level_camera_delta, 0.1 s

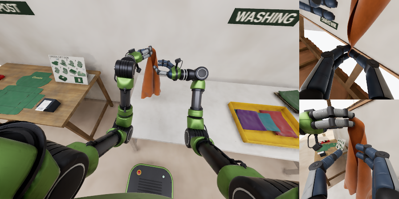R 50 360 539, -78 0 63, 63 0 78, 32, tips 0 -25 145, 12 24 147, -12 25 147. L -3 291 589, 68 0 73, -71 26 66, 0, tips 0 7 146, 12 -4 148, -12 -4 148. Base. Head 8 52. Camera 861, 0 79 61, 100 0 0

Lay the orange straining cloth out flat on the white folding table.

R490496503500501500498t500500500i500499500m500499500 L500500500t500491496i500508496m500508496 B500500500
